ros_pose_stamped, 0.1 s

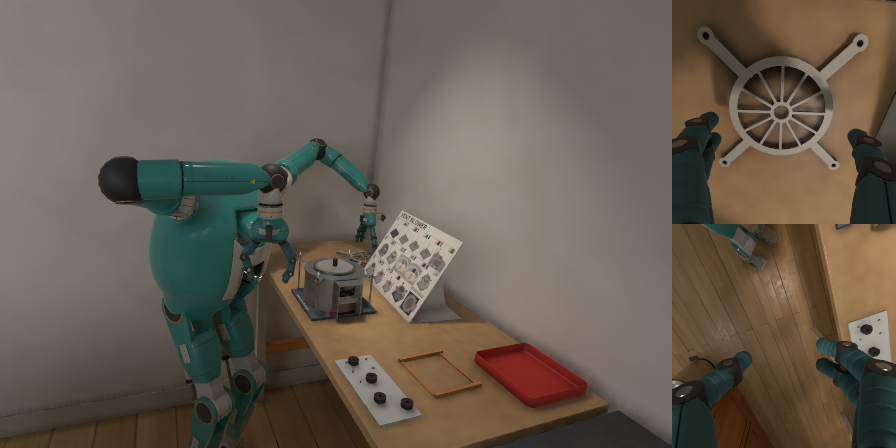R 380 -257 227, 1 0 -100, 84 55 1, 66, tips 0 -42 145, 12 41 146, -12 41 146. L 283 600 73, 1 0 -100, 77 -63 1, 126, tips 0 76 145, 12 -74 147, -12 -74 147. Base. Camera 938 -1030 615, -43 87 -25, 88 46 8
right_pose: {position: {x: 0.3801, y: -0.2568, z: 0.2267}, orientation: {x: 0.475, y: 0.880, z: 0.002, w: 0.002}}
right_gripper: {position: 0.0656}
right_thumb: {thumb_x: 0.0000, thumb_y: -0.0419, thumb_z: 0.1452}
right_index: {index_x: 0.0115, index_y: 0.0407, index_z: 0.1464}
right_middle: {middle_x: -0.0115, middle_y: 0.0410, middle_z: 0.1463}
left_pose: {position: {x: 0.2834, y: 0.6002, z: 0.0734}, orientation: {x: 0.903, y: 0.429, z: 0.003, w: 0.002}}
left_gripper: {position: 0.1261}
left_thumb: {thumb_x: 0.0000, thumb_y: 0.0755, thumb_z: 0.1451}
left_index: {index_x: 0.0115, index_y: -0.0740, index_z: 0.1466}
left_middle: {middle_x: -0.0115, middle_y: -0.0740, middle_z: 0.1465}
base: {forward: 0.0000, left: 0.0000, turn_left: 0.000}

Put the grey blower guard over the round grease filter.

right_pose: {position: {x: 0.3801, y: -0.2570, z: 0.2266}, orientation: {x: 0.475, y: 0.880, z: 0.002, w: 0.002}}
right_gripper: {position: 0.0661}
right_thumb: {thumb_x: 0.0000, thumb_y: -0.0421, thumb_z: 0.1452}
right_index: {index_x: 0.0115, index_y: 0.0408, index_z: 0.1464}
right_middle: {middle_x: -0.0115, middle_y: 0.0413, middle_z: 0.1463}
left_pose: {position: {x: 0.2834, y: 0.6022, z: 0.0624}, orientation: {x: 0.900, y: 0.435, z: 0.003, w: 0.002}}
left_thumb: {thumb_x: 0.0000, thumb_y: 0.0751, thumb_z: 0.1460}
left_index: {index_x: 0.0115, index_y: -0.0738, index_z: 0.1463}
left_middle: {middle_x: -0.0115, middle_y: -0.0743, middle_z: 0.1466}
base: {forward: 0.0000, left: -0.0002, turn_left: 0.000}
